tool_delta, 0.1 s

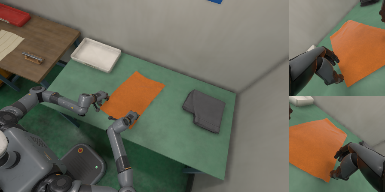R -21 1069 334, -1 100 -1, 57 2 82, 43, tips 17 17 124, 26 76 125, 6 76 125, -15 77 121. L -218 1072 466, 0 100 0, -57 0 -83, 41, tips 17 -18 123, 26 -75 125, 6 -76 125, -15 -76 121. Base. Camera 1162, 7 90 44, 100 -8 0

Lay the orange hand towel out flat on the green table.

R500503503501500500499t500499500i500500500m500500500r500499500 L500496503499500500501t500500500i500500500m500501500r500500500 B501500500
